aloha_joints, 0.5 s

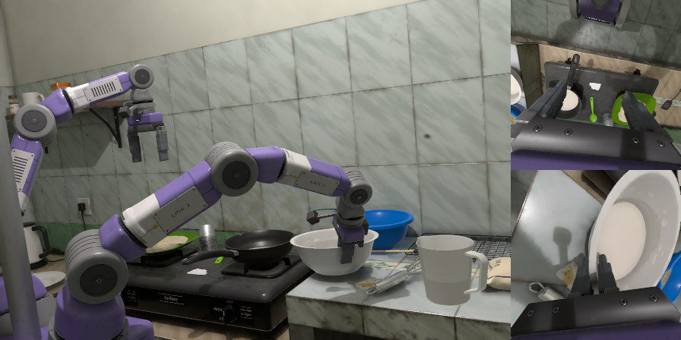R joints 34 42 -5 59 20 62 2, 550 -470 75, 38 33 -86, 66 55 51, 14. L joints -31 27 3 60 -18 104 31, 428 40 365, 0 0 -100, 0 100 0, 94. Torso joints 205. Camera -571 -963 459, 83 54 -12, 53 -84 -11
[-0.549, 0.476, 0.049, 1.040, -0.320, 1.816, 0.545, 1.00, 0.595, 0.735, -0.087, 1.031, 0.344, 1.088, 0.033, 0.14, 0.205]

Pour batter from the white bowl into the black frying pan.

[-0.548, 0.473, 0.049, 1.043, -0.320, 1.814, 0.546, 1.00, 0.592, 0.688, -0.074, 0.993, 0.358, 1.154, 0.054, 0.00, 0.205]
